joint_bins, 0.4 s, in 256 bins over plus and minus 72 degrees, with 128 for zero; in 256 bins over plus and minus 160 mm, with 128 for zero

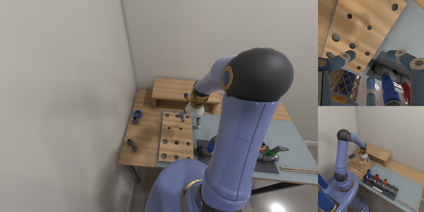R joints -7 20 -4 124 3 35 92, 433 24 197, 1 1 -100, -2 -100 -1, 65, tips 0 -40 147, 35 20 147, -35 20 147. Torso joints 585. Base. Camera 15 158 842, 61 6 -79, 10 -100 0

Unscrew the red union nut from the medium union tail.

132 115 105 136 132 133 172 116 128 128 128 128 128 128 128 128 128 128 128 128 128
